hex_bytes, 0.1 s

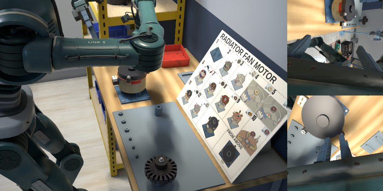R 7 558 1030, 0 100 0, 39 -1 92, 20. L -202 532 1204, 40 59 -70, -5 -75 -66, 110. Base. Camera 711, 0 57 82, 100 -1 0

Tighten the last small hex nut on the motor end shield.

8077DE802800801728D07800800800800800800000800800800
